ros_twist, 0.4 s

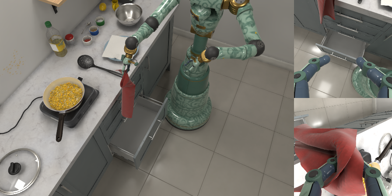R 610 -236 1171, 62 1 -79, 78 -15 61, 0, tips 0 -4 98, 0 6 98. L 429 40 1176, 21 -64 -74, -95 -31 0, 30, tips 0 21 96, 0 -20 97. Camera 1258 266 2193, -47 -27 -84, -45 89 -3

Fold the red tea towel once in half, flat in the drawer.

right_twist: {linear: {x: 0.000, y: 0.000, z: -0.014}, angular: {x: 0.00, y: 0.00, z: 0.00}}
right_gripper: {position: 0.000}
right_thumb: {thumb_x: 0.000, thumb_y: 0.000, thumb_z: 0.000}
right_index: {index_x: 0.000, index_y: 0.000, index_z: 0.000}
left_twist: {linear: {x: 0.000, y: 0.000, z: -0.015}, angular: {x: 0.00, y: 0.00, z: 0.00}}
left_gripper: {position: 0.030}
left_thumb: {thumb_x: 0.000, thumb_y: 0.000, thumb_z: 0.000}
left_index: {index_x: 0.000, index_y: 0.000, index_z: 0.000}
